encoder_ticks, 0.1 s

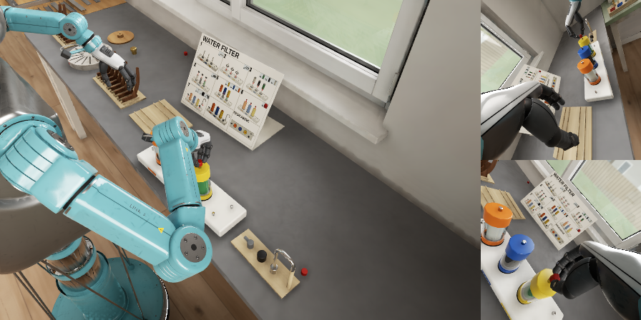R joints 29 48 -41 132 30 -81 43, 409 -188 193, 0 0 -100, 97 26 0, 9, tips 15 34 123, 24 59 125, 6 58 125. L joints 73 73 -81 117 87 -47 -14, 422 252 234, 0 0 -100, -58 82 0, 62, tips 15 -8 125, 24 -85 126, 6 -85 126. Torso joints 384. Base. Camera 2 -773 948, 48 49 -73, 71 -70 0
2380,2593,1578,3548,2390,1126,2536,9,15,34,123,24,59,125,6,58,125,2880,2875,1131,3382,3043,1513,1894,62,15,-8,125,24,-85,126,6,-85,126,384,0,0,2048

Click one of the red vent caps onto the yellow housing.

2376,2593,1576,3545,2385,1132,2535,0,16,43,121,23,53,123,6,53,123,2880,2875,1131,3382,3043,1513,1894,62,15,-8,125,24,-86,126,6,-86,126,384,0,0,2048
